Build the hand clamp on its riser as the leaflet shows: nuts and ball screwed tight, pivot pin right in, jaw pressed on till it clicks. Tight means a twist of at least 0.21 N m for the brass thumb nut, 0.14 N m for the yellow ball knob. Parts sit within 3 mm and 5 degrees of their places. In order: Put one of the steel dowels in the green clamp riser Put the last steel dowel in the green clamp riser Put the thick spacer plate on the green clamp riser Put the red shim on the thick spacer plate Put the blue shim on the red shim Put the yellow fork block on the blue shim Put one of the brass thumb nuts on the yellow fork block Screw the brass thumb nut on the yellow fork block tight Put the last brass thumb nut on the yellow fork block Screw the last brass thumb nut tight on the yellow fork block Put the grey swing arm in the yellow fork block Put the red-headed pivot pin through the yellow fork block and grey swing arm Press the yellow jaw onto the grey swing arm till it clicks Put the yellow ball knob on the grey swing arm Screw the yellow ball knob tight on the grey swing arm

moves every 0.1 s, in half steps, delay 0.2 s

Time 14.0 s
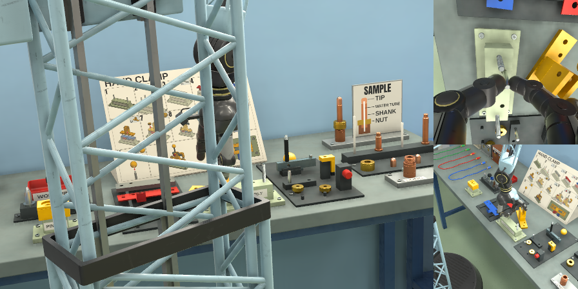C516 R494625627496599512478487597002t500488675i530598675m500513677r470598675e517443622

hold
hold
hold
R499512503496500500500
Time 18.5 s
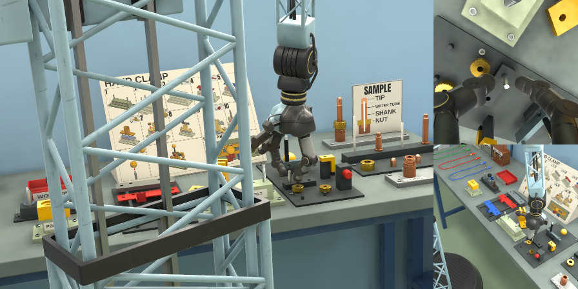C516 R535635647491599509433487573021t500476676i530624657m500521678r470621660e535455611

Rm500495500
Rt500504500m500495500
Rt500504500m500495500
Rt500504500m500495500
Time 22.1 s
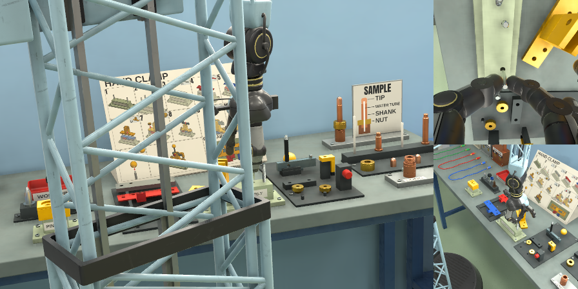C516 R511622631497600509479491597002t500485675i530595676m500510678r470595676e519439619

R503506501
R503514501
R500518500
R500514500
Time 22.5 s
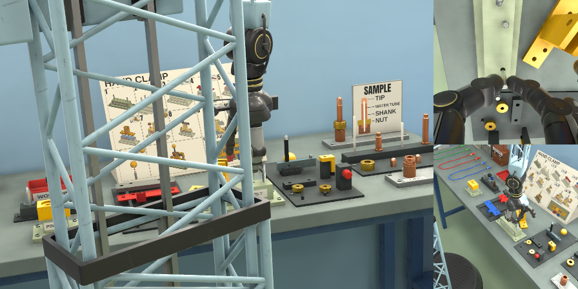C516 R512623631497600509479491597002t500485675i530595676m500510678r470595676e519440619

hold
R499508498
hold
hold
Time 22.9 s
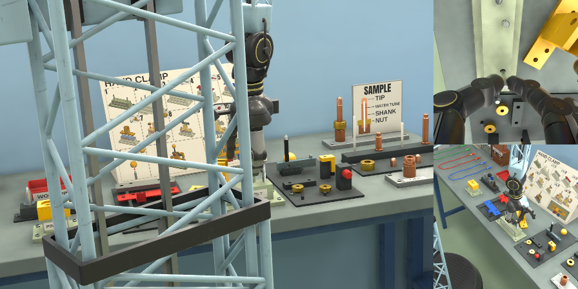C516 R512625632497600509479491597002t500485675i530595676m500510678r470595676e520441619

R500500500
R498492501
R498492501
hold
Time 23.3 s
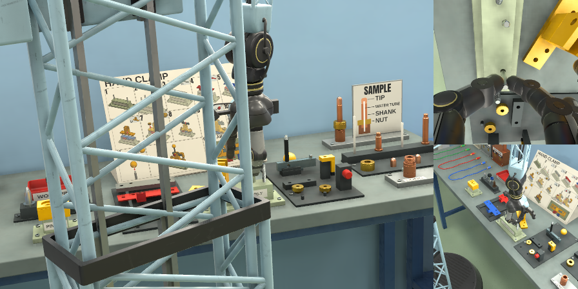C516 R512624632497600509479491597002t500485675i530595676m500510678r470595676e519441619

R499496498
hold
hold
R500502500501500502500
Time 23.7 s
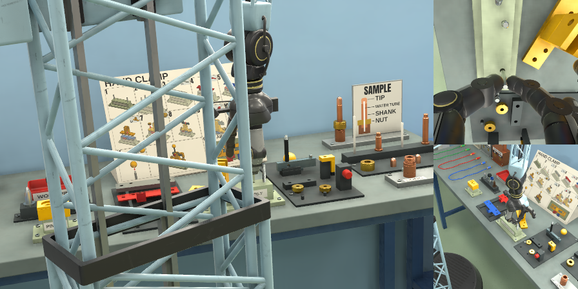C516 R512623632497600509479491597002t500485675i530595676m500510678r470595676e519440619

R499502498
R501502497501500502500
hold
hold
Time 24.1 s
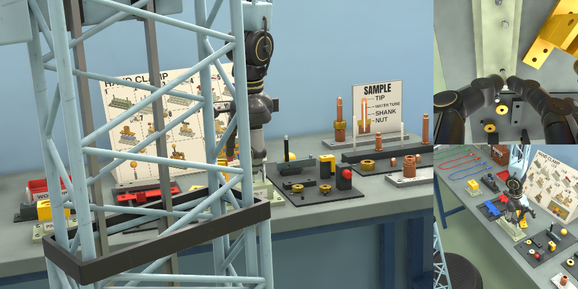C516 R512624631496600509479490597002t500485675i530595676m500510678r470595676e521440618

hold
hold
R498498501
R498498501502500499500
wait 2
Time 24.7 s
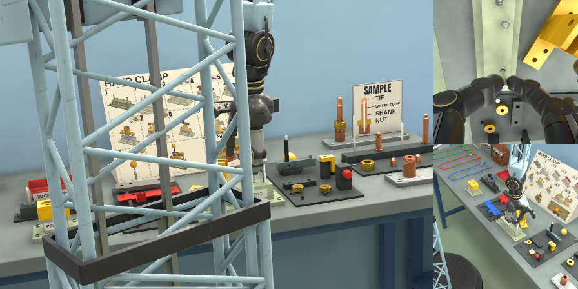C516 R511623632496599510479490597002t500485675i530595676m500510678r470595676e521440618

hold
R500504500
R500508500
R500512500
R500510500
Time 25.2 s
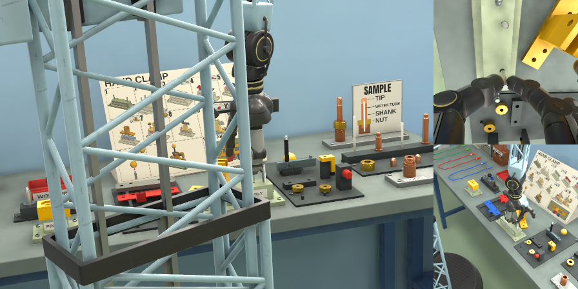C516 R511624632496599510479489597002t500485675i530595676m500510678r470595676e521441618

R499508498
hold
hold
hold
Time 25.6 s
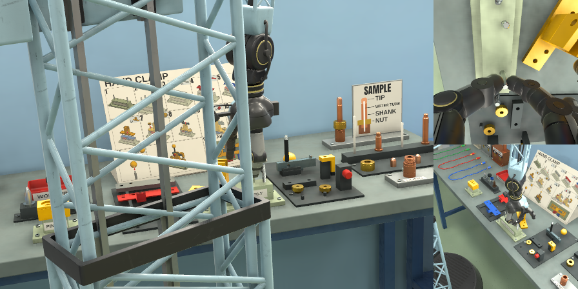C516 R512626632496599510479489597002t500485675i530596675m500510678r470595676e522442618

R500510500498500501500
R500518500
R499520498
R497516499
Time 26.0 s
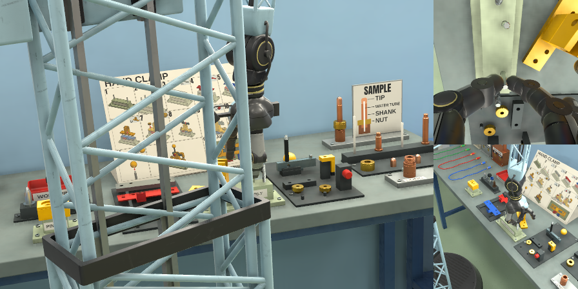C516 R512627631495599510480489597002t500485675i530597675m500510678r470595676e523444617

R496510500
hold
hold
hold
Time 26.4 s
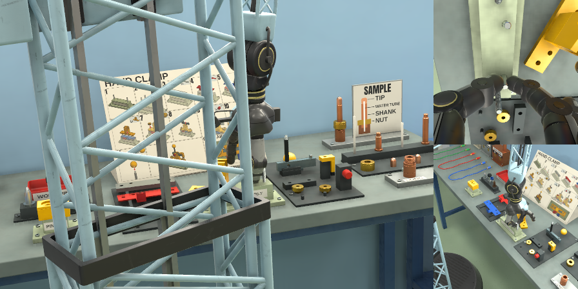C516 R512629631495599510480489597002t500485675i530597675m500510678r470595676e524446618

Rt500513495m500484493r500499500
Rt500501501m500492497
Rt500473509i500496502m500524507r500498501
Rt500442507i500494503m500554507r500497501
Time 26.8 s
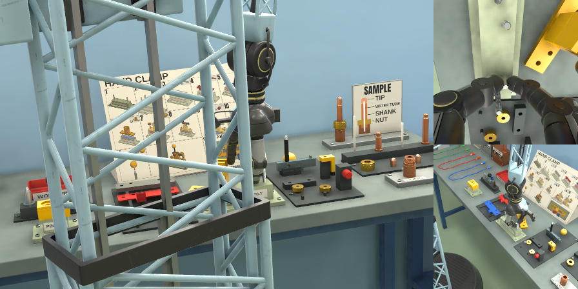C516 R512629631495599510480489597003t500485676i530597675m500510678r470594676e524446618

Rt500430502m500565503r500496502
Rt500440499r500497501
Rt500458493m500525496
Rt500478493i500498501m500520494
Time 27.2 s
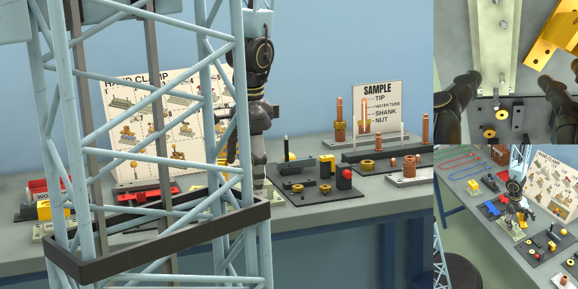C516 R511629632496599509480490597119t500429683i530592677m500571684r470591678e522446619

Rt500489496m500514495
R500494500t500494496i500498500m500507496r500498500
R501466502t500501498i500495500m500498498r500495500
R495434503t500505499i500492500m500493500r500492500
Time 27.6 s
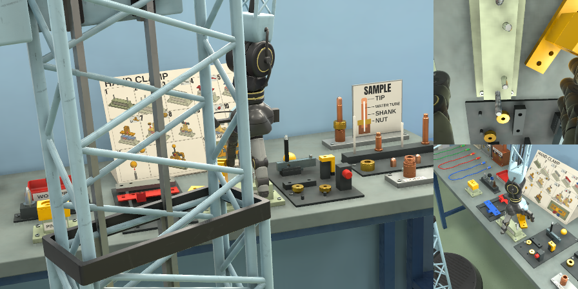C516 R511629631495599510479490597152t500411677i530589678m500589679r470590678e523446619

R474416512t500508499i500491500m500491500r500491500
R450424520t500510500i500490500m500490500r500490500
R425456534497500499500t500509499i500490499m500490499r500490499
R407488542497502499500t500507499i500490499m500490499r500489499
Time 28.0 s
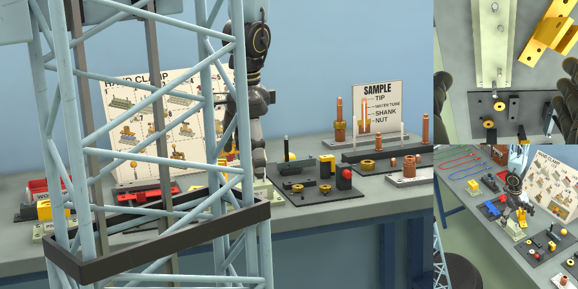C516 R507615633496599510479489597136t500419676i530578679m500578679r470578679e516432618

R398510546497502499500t500506500i500490500m500490500r500489500
R400514547497502499500t500506500i500490500m500490500r500490500
R402516546t500507500i500489500m500489500r500489500
R399516545497502499500t500509500i500488500m500488500r500489500
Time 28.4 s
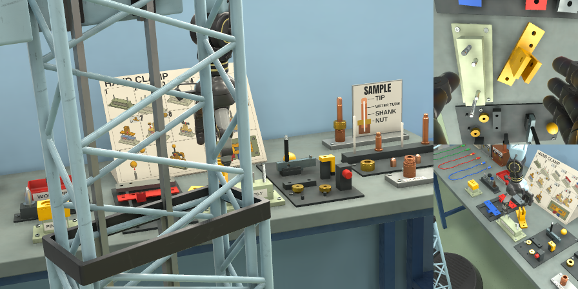C516 R488615642496600508480491598116t500427676i530565678m500565678r470565678e496431629

R399518545t500509500i500488500m500488500r500489500
R399516545499500498500t500509500i500489500m500489500r500489500
R399518544497500499500t500510500i500489500m500489500r500488500
R399520545497502499500t500510499i500489500m500489500r500488500
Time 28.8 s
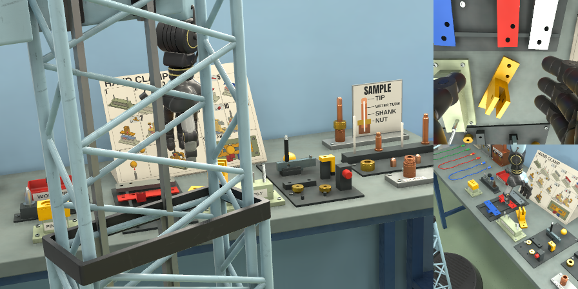C516 R468618651497600507481493598092t500436676i530551678m500551678r470551678e475434638

R403528543t500511499i500488500m500488500r500488500
R410538540499502498500t500510500i500488500m500488500r500488500
R436552528t500510500i500495500m500495500r500495500
R461554517t500511500i500495500m500495500r500495500
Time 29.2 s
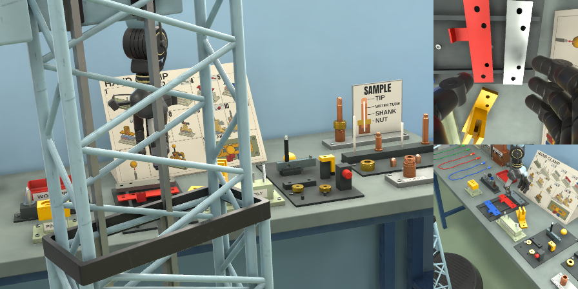C516 R448624660497600505483495598067t500447676i530538678m500538678r470537678e452440644

R487538505t500512500
R498514501t500512500r500498500
Rt500502500i500498500m500498500r500498500
Rt500505499i500496499m500496499r500496499
